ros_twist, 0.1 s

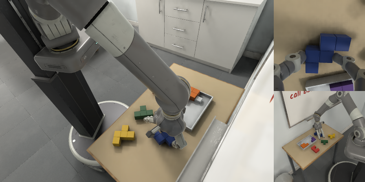R 566 -209 39, -3 2 -100, -76 65 3, 53, tips 0 -39 175, 30 116 164, 0 37 177, -30 113 167. Base. Camera 595 -503 646, -28 62 -74, 95 28 -12

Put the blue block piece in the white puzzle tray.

twist: {linear: {x: 0.005, y: 0.001, z: 0.114}, angular: {x: 0.00, y: 0.00, z: 0.00}}
gripper: {position: 0.038}
thumb: {thumb_x: 0.000, thumb_y: 0.000, thumb_z: 0.000}
index: {index_x: 0.000, index_y: -0.024, index_z: 0.013}
middle: {middle_x: 0.000, middle_y: 0.000, middle_z: 0.000}
ring: {ring_x: 0.000, ring_y: -0.015, ring_z: 0.006}
cmd_vel: {linear: {x: 0.000, y: 0.000}, angular: {z: 0.00}}
